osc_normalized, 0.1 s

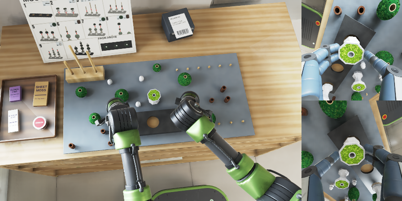R 501 39 99, 0 0 -100, -91 42 0, 49, tips 0 -34 145, 12 32 146, -12 33 146. L 505 280 101, 0 0 -100, 93 36 0, 49, tips 0 33 145, 12 -33 146, -12 -33 147. Camera 230 193 1082, 33 -3 -94, -11 -99 -1

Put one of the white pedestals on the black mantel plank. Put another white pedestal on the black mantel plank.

[-0.002, 0.003, -0.003, 0.000, 0.000, 0.000, 0.46, 0.000, 0.000, 0.000, 0.000, 0.000, 0.000, 0.000, 0.000, 0.000, -0.001, -0.001, -0.007, 0.000, 0.000, 0.000, 0.46, 0.000, 0.000, 0.000, 0.000, 0.000, 0.000, 0.000, 0.000, 0.000]
